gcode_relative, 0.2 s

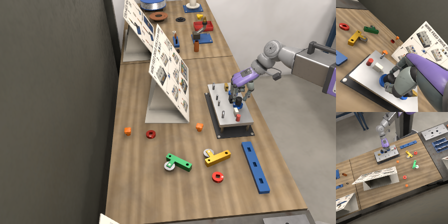R 384 -536 112, 1 0 -100, 99 -13 1, 11, tips 15 25 122, 16 69 123, 6 34 81, -8 30 75, -18 32 65. Base. Camera 815 267 834, -12 -74 -67, -98 20 -5

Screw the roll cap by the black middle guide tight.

G91 G1 X0.0 Y0.0 Z0.0 A0.0 B0.0 C0.0 S7.6
M100 (thumb) -11.2 4.8 -0.5
M100 (index) 10.5 -4.1 -0.2
